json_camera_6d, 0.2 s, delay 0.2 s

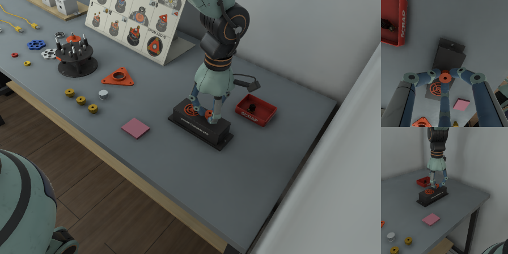R 50 -37 717, -6 68 73, -76 45 -48, 21, tips 0 -17 146, 17 11 146, -15 10 146. Base. Camera 565, 7 -68 -73
{"arm": {"position": [0.050, -0.037, 0.717], "rotation": [0.649, 0.583, -0.488, -0.758, 0.447, -0.475], "gripper": 0.021, "thumb": [0.000, -0.017, 0.146], "index": [0.017, 0.011, 0.146], "middle": [-0.015, 0.010, 0.146]}, "base": [0.000, 0.000, 0.000]}

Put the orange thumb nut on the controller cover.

{"arm": {"position": [0.050, -0.036, 0.717], "rotation": [0.763, 0.504, -0.404, -0.644, 0.535, -0.548], "gripper": 0.024, "thumb": [0.000, -0.020, 0.147], "index": [0.019, 0.012, 0.146], "middle": [-0.017, 0.011, 0.146]}, "base": [0.000, 0.000, 0.000]}
